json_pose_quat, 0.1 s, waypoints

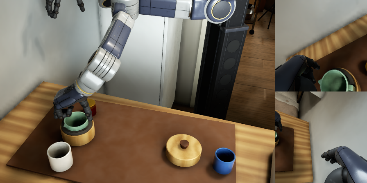R 555 10 310, 2 7 -100, 90 44 5, 96, tips 15 -12 123, 21 106 124, 4 106 125, -13 107 122, -28 104 102. L 598 346 104, -1 -4 -100, -93 36 -1, 62, tips 15 6 124, 15 -99 125, 6 -44 74, -10 -40 66, -21 -39 59. Camera 583 1025 676, -22 -78 -59, -96 27 0
{"right": {"position": [0.555, 0.010, 0.310], "rotation": [0.010, -0.528, -0.848, -0.036], "gripper": 0.096, "thumb": [0.015, -0.012, 0.123], "index": [0.021, 0.106, 0.124], "middle": [0.004, 0.106, 0.125], "ring": [-0.013, 0.107, 0.122], "little": [-0.028, 0.104, 0.102]}, "left": {"position": [0.598, 0.346, 0.104], "rotation": [0.015, 0.566, -0.824, 0.015], "gripper": 0.062, "thumb": [0.015, 0.006, 0.124], "index": [0.015, -0.099, 0.125], "middle": [0.006, -0.044, 0.074], "ring": [-0.010, -0.040, 0.066], "little": [-0.021, -0.039, 0.059]}}

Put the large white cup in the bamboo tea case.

{"right": {"rotation": [0.009, -0.528, -0.848, -0.036]}, "left": {"position": [0.605, 0.360, 0.107], "rotation": [0.038, 0.662, -0.748, 0.036], "gripper": 0.054, "thumb": [0.015, 0.000, 0.125], "index": [0.016, -0.092, 0.126], "middle": [0.007, -0.043, 0.073]}}
